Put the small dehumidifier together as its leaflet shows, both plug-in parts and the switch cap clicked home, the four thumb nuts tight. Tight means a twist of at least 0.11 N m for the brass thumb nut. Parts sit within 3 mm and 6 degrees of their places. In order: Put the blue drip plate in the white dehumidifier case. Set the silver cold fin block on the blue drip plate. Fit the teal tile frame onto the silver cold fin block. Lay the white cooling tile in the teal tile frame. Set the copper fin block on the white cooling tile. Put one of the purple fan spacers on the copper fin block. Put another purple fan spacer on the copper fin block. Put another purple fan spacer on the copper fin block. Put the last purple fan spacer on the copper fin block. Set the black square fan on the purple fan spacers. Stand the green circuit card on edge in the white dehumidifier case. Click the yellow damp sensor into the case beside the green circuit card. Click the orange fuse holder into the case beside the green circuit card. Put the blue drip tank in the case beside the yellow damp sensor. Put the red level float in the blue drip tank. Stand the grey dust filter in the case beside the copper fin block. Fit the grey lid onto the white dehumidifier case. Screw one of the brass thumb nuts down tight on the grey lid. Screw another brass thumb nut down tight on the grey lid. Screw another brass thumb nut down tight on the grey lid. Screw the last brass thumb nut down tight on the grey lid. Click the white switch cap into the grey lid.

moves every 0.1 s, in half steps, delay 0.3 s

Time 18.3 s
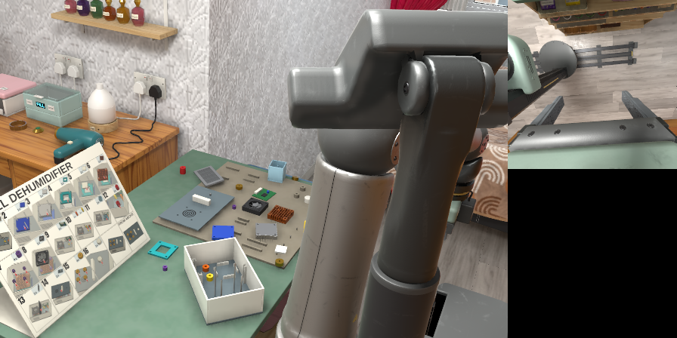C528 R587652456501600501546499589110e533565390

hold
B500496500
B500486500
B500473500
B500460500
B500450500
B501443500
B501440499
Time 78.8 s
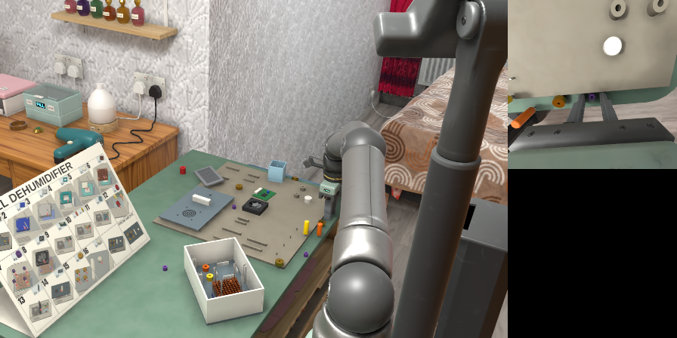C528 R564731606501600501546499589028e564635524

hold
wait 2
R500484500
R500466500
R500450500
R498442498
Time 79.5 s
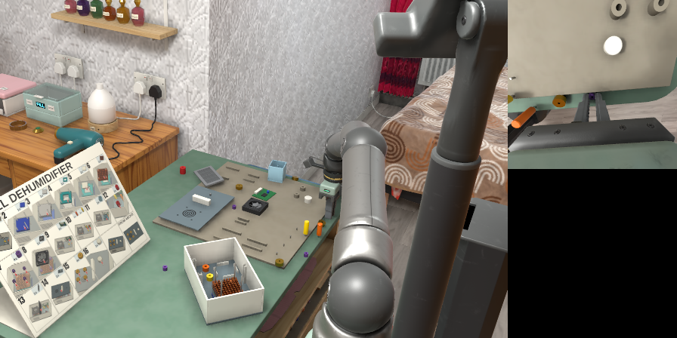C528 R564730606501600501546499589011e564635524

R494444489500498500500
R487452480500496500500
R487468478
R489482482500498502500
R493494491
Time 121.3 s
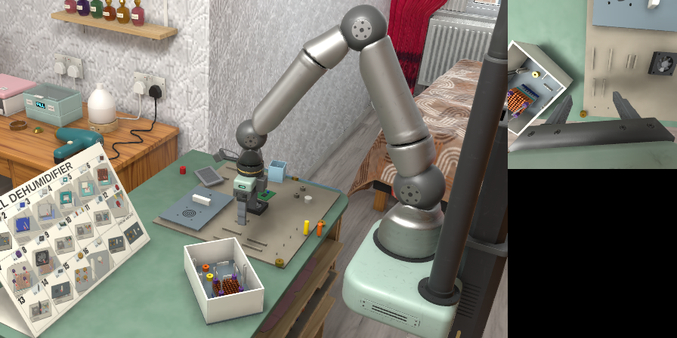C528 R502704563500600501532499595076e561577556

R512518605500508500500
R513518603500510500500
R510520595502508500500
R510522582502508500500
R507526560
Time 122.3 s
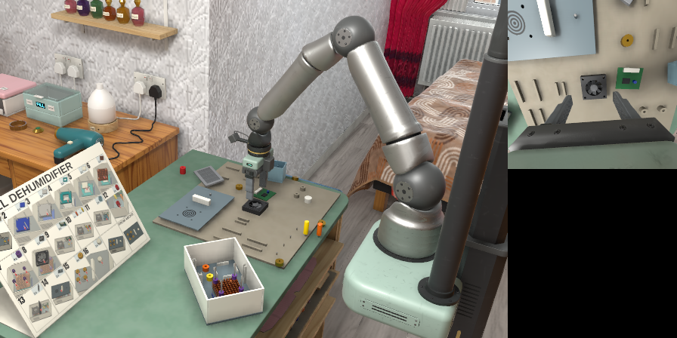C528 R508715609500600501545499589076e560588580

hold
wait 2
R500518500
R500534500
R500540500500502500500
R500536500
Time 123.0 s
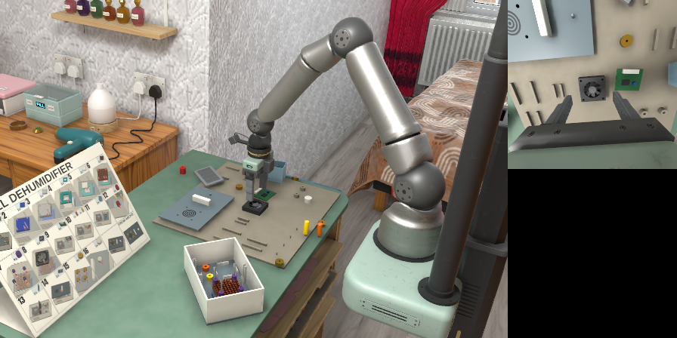C528 R508716610500600501545499589076e560589581

R500528500e490518513
R498520500e492512511
R500512500e493508507
R500510500e495506503
R500506500e498504502
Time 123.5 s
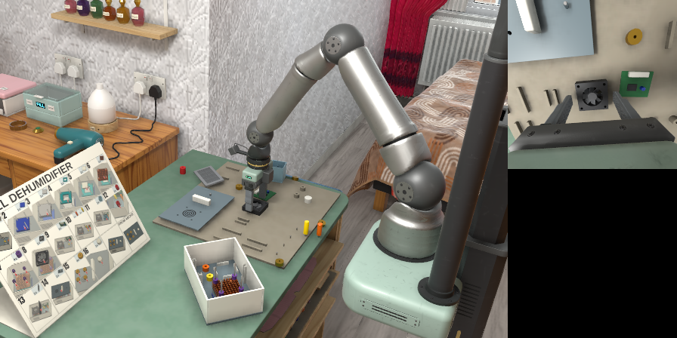C528 R508726610500600501546499589076e556594585

Re500502500
R500500500500500500474
hold
hold
hold
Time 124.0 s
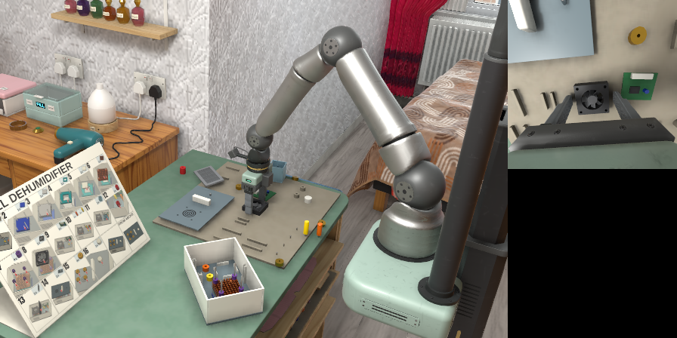C528 R508728610500600501546499589076e555596586

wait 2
R500484500
R500466498
R501446496500502500500
R499436492500506498500
R497442479500508498500
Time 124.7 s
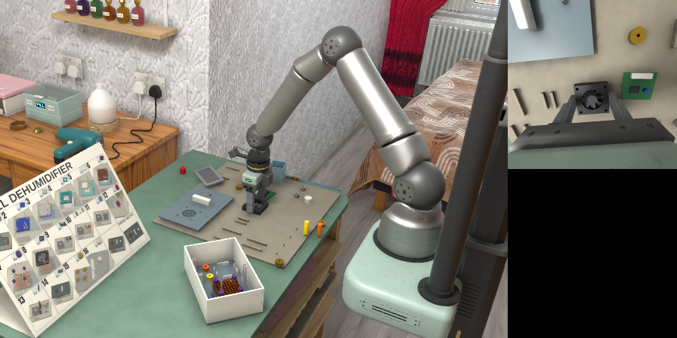C528 R508727610500600501546499589059e555595585

R495456467500510500500
R495472467500508500500
R498484475500506500500
R498494488
hold
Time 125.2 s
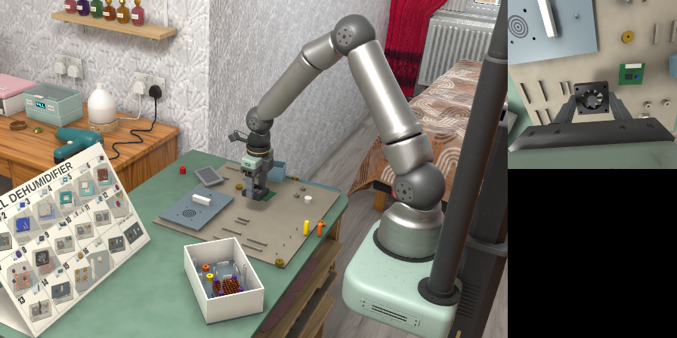C528 R507712605501600501551498586059e560586577

R500500500
hold
R501498496
R495494477500504500500
R493488454500510500500
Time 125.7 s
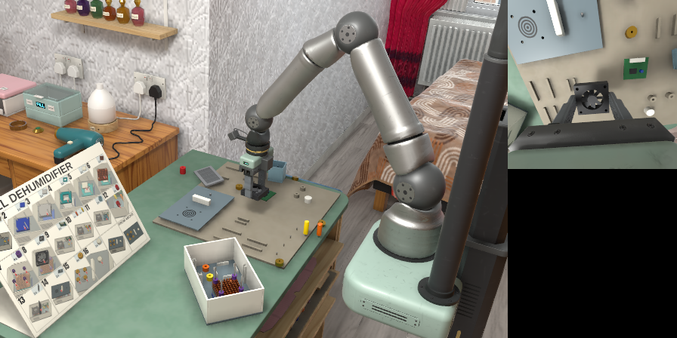C528 R507710602501600501553498585059e561584574

R488486431500514500500
R487486413500516500500
R484488403500518500500
R485490401500520500500
R487492401498520500500
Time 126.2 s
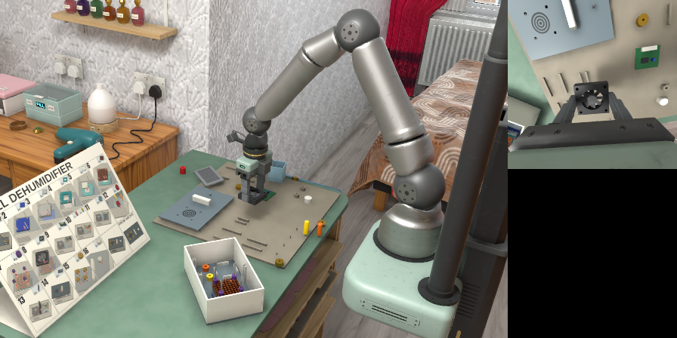C528 R505707590501600501560498580059e560582568

R488490403498518500500
R488490403500518500500
R489490399500520500500
R489492399498520500500
R487492401498518500500e495496463
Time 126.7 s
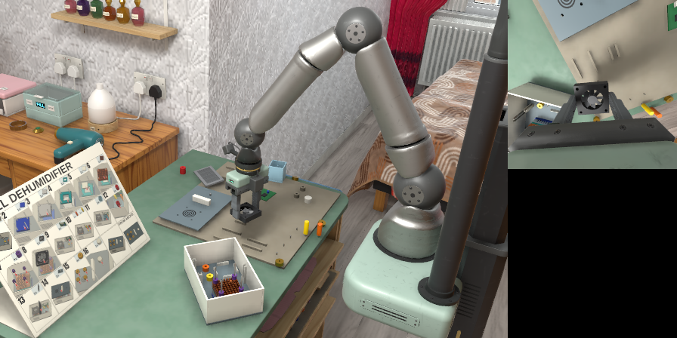C528 R500705563501600501574498568059e558577554

R487492401500518500500e494498463
R485494399500520500500
R485494399500520502500
R486496403500518502500
R487498411500516500500
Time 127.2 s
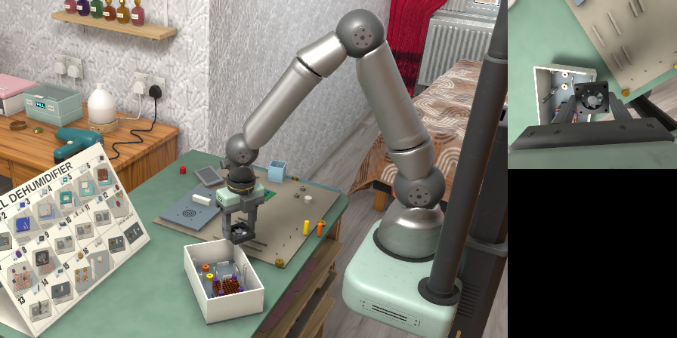C528 R497702535501600501585498553059e556576541

R490502420498516500500
R493506440498512500500
R495508463500508500500
R497510481
R499508492500502502500
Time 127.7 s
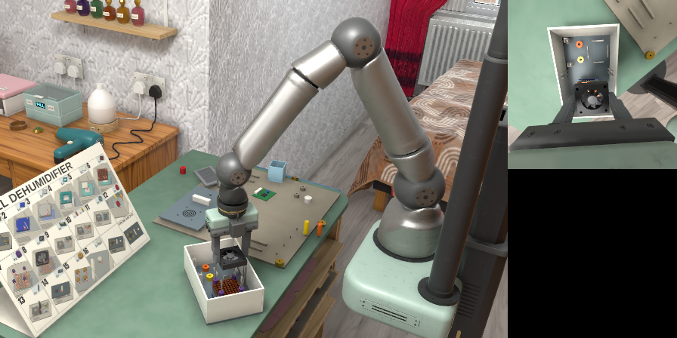C528 R493702510501600501593499538059e553577529

R498506498
hold
hold
R500498500
hold
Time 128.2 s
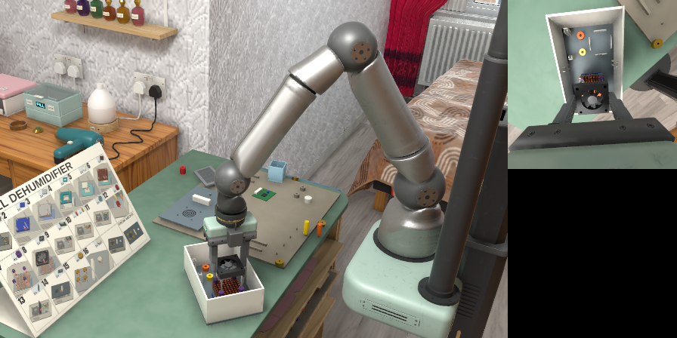C528 R493704507501600501594499535059e551579526

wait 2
R502504498
R503508496
R500510498
R500512500
R500520498
R498528498
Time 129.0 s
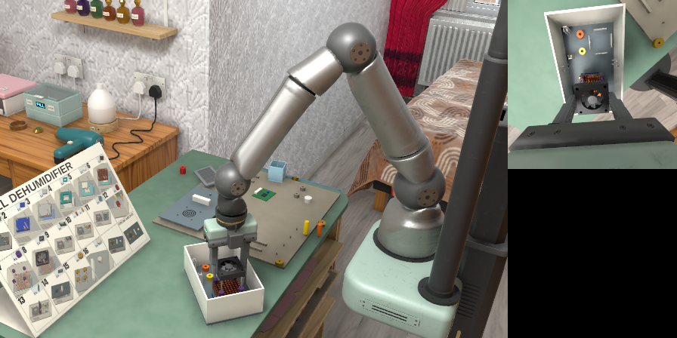C528 R493705506501600501594499535059e550579525

R498530500
R500524500
R502516500
R500508498
R500504498
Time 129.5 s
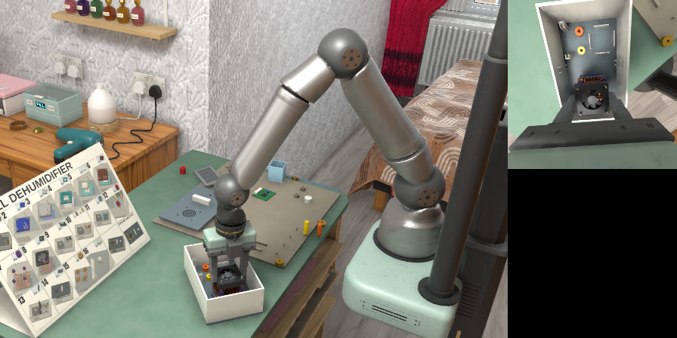C528 R493712506501600501594499535059e546582524

hold
hold
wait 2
R500500500500500498515
R500500500500500498507
hold
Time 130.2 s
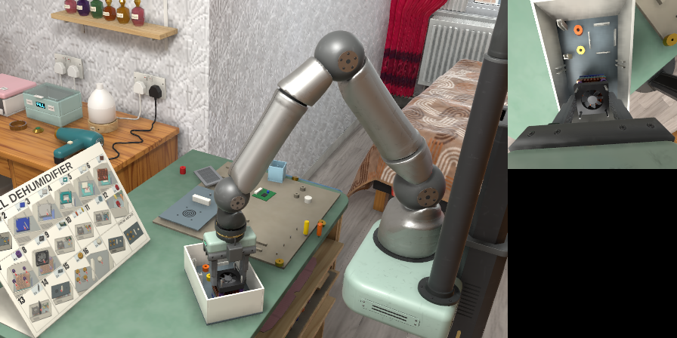C528 R493714506500600501594499535059e544583524

R500500500
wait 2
R500478500
R501456506498498500500
R503444531495494495500
R507446560492488489486
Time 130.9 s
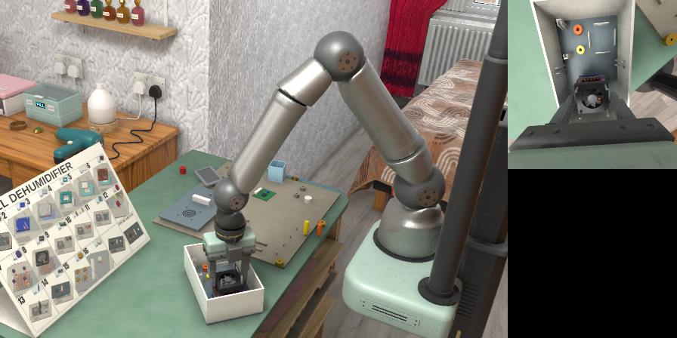C528 R493714506501600501594499535066e544583524

R510466584490486484500
R511490599490486484500
R510506605488486484500
R512510607488486486500
R510512607488486486500
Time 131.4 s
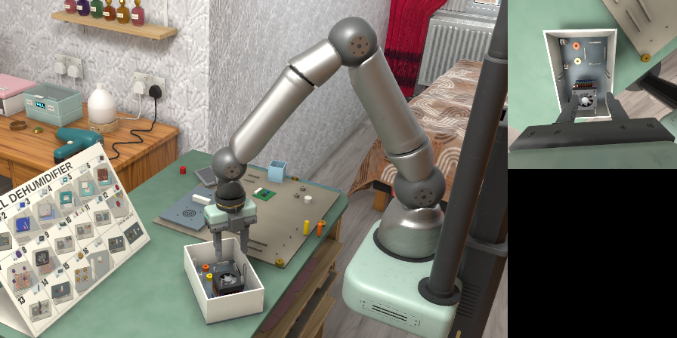C528 R494701518508600496591494542052e551578534

R510514609488486486500e483526570
R508514608490486486500e483530570
R510512609488486486500
R512510607488486488500
R512510605488486488500
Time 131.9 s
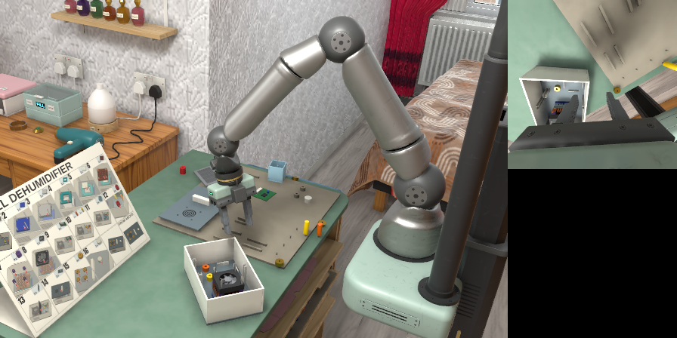C528 R497704547523596486583488555052e548583553

R513508601486486488500
R513510603486488488500
R512510605486488488500
R510510607486486488500
R508510606486488488500
